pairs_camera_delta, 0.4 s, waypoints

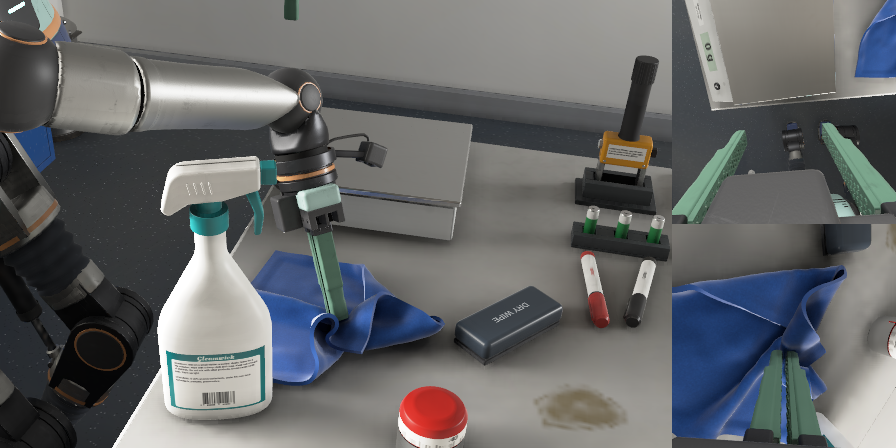R 0 91 930, 21 96 20, 33 13 -94, 4. L -44 -286 1086, -3 84 54, -23 52 -83, 80. Camera 611, 3 -84 -54

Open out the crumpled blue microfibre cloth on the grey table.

R: position x=+0 y=+0 z=+0 rotation rx=+0.1 ry=+0.0 rz=+0.1 grip=+22 | L: position x=+0 y=+0 z=+0
